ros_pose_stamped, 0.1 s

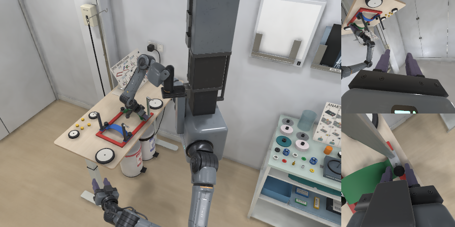R 272 -546 936, -42 -27 -87, -55 84 0, 37. L 515 200 1219, 37 -92 -16, 85 26 45, 44. Base. Camera 284 913 2228, -11 -74 -66, -99 15 -1
right_pose: {position: {x: 0.2722, y: -0.5465, z: 0.9364}, orientation: {x: 0.276, y: -0.926, z: 0.071, w: 0.247}}
right_gripper: {position: 0.0371}
left_pose: {position: {x: 0.5148, y: 0.1998, z: 1.2194}, orientation: {x: 0.564, y: 0.513, z: -0.226, w: 0.607}}
left_gripper: {position: 0.0439}
base: {forward: 0.0000, left: 0.0000, turn_left: 0.000}

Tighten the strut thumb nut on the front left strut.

right_pose: {position: {x: 0.2722, y: -0.5476, z: 0.9374}, orientation: {x: 0.481, y: -0.838, z: 0.126, w: 0.224}}
left_pose: {position: {x: 0.5148, y: 0.2000, z: 1.2197}, orientation: {x: 0.564, y: 0.513, z: -0.225, w: 0.606}}
